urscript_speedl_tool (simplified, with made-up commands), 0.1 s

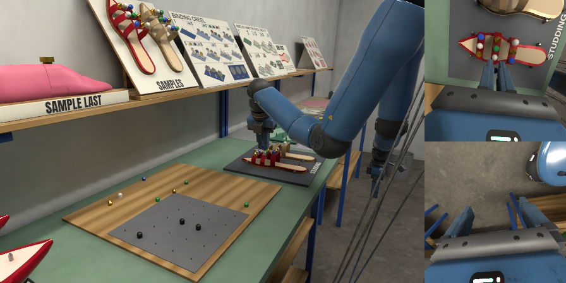R 744 597 1224, 0 100 0, -53 0 -85, 94. L 190 318 1039, 16 94 29, 87 0 -50, 12. Base. Camera 1243, 0 28 96, 100 0 0

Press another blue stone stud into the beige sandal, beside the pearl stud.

right: speedl(in_tool([0.000, 0.000, 0.000, 0.00, 0.00, 0.00]), a=5)
right: rq_move(0)
left: speedl(in_tool([0.218, 0.047, 0.062, 0.00, 0.00, 0.00]), a=5)
left: rq_move(255)
set_base([0.000, 0.000, 0.00])
